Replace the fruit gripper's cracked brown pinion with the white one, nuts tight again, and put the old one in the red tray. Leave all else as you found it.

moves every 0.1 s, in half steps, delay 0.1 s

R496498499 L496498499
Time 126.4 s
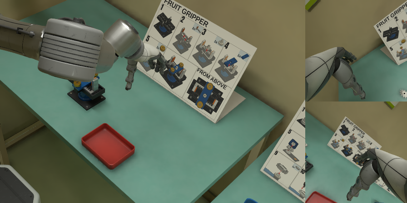C545 R506718499499600499568501573104t509490633i525612635m507613635r489613631e468624405 L461717608499600501432500427104t509510633i525388635m506387635r489387631e364641628

B500499495
B501495482
B502490465
B502485450
R501500490 B502482439
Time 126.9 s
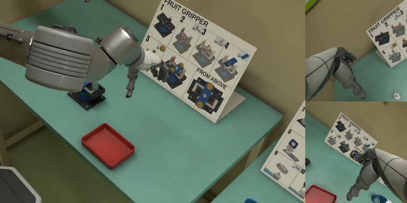C545 R509718482499600499575501566104t509490633i525612635m507613635r489613631e463624391 L474717595499600500425500434104t509510633i525388635m506387635r489387631e380641623

B503480434
B503481435
L494498504 B502482440
B502485450
B501490465
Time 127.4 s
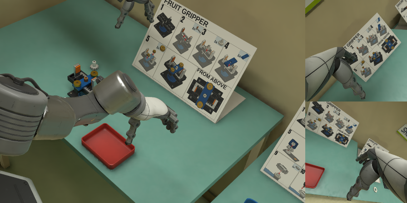C545 R511719438499600500588501548104t509490633i525612635m507613635r489613631e445624360 L503717556499600501412500452104t509510633i525388635m506387635r489387631e416641605

B500496483
hold
hold
hold
hold
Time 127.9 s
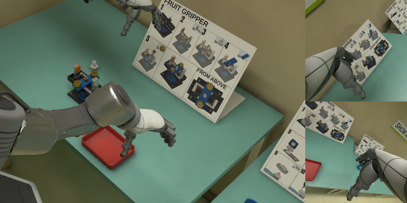C545 R509718433499600500589501545104t509490633i525612635m507613635r489613631e442624357 L505717551499600501411500454104t509510633i525388635m506387635r489387631e420641602

hold
hold
hold
hold
hold
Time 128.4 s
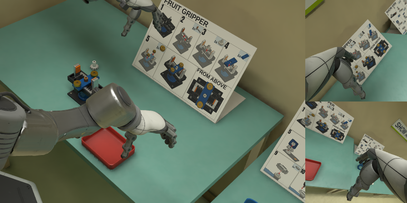C545 R510718432499600500589501545104t509490633i525612635m507613635r489613631e442624357 L505717551499600501411500454104t509510633i525388635m506387635r489387631e421641602

hold
Li499500500m500504500
Li497500500m499525496r499517501
Li494500500m499554477r499546491
Li493500500m500556458r500566460
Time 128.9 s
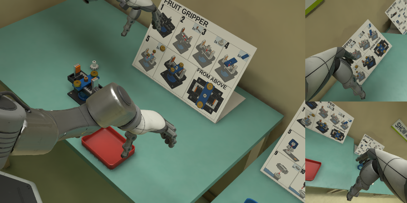C545 R510718432499600500589501545104t509490633i525612635m507613635r489613631e442624357 L505717551499600501411500454092t509510633i522388635m506416630r488408631e421641602

Lm501535454r501550443
Lm501513472r502521452
hold
Lm500502494
Lt500497501i499501501
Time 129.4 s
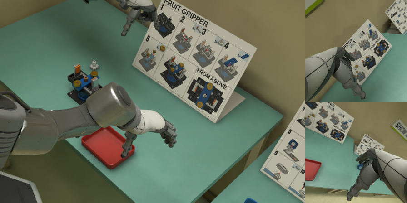C545 R510718433499600500589501545104t509490633i525612635m507613635r489613631e442624357 L505717551499600501411500454073t509510633i517389635m506453584r489456572e421641602

L494484500500508500500t501494501i499505501
L488466498500522500500t501491501i499508501
L477466495500546500500t502490500i500509500
L464482488500570500500t501491500i500510500e456482545
L458496486498586499500t501491500i500510500e451486547
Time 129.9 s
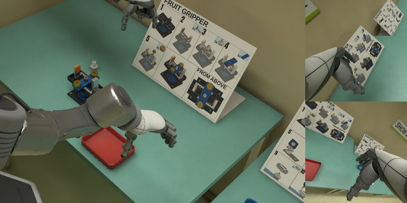C545 R510718432499600500589501545104t509490633i525612635m507613635r489613631e442624357 L501712549499600502401500485055t511498634i516401636m506453581r490456572e414637608

L456506486498592499500t501491500i500510500e459482535
L459516485497594501500t501490500i500511500e472476521
L461520483497594501500t501491500i500510500e490454497
L465520485497582501500t501491500i500510500e512432470
L472514489498566499500t501491500i500510500e521436461
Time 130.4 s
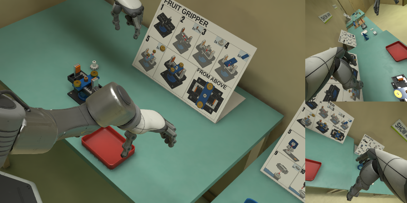C545 R510718433499600500589501545104t509490633i525612635m507613635r489613631e442624357 L490716545500600502422499563033t513484634i516417636m506453581r490456572e409627611

L474512489498558499500t501492500i500506500e516490482
L470520488499566502500t501493500i500506500e509564511
L462528488499580502500t500498499i501508499m500499499r500500499e508608521
L456530486497588501500t500501500i500503500m500499500e519612506
L456530481499592504500t500499500e528592484
